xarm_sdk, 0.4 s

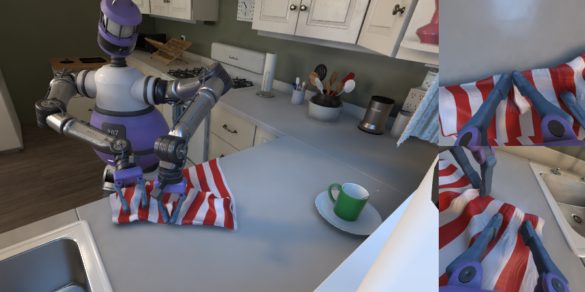R 580 293 936, 74 52 -43, 58 -82 0, 36. L 605 410 933, 25 4 -97, 15 -99 0, 2. Camera 1100 587 1471, -87 -9 -49, -14 99 7
right.set_servo_cartesian([579.8, 293.2, 936.4, 179.4, -64.8, 35.8])
right.set_gripper_position(306)
left.set_servo_cartesian([604.6, 410.3, 932.8, -179.9, -14.6, 8.8])
left.set_gripper_position(14)

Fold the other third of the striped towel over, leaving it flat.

right.set_servo_cartesian([580.6, 282.2, 961.4, 179.5, -64.1, 35.9])
right.set_gripper_position(361)
left.set_servo_cartesian([607.9, 411.6, 938.6, -180.1, -15.7, 9.0])
left.set_gripper_position(15)
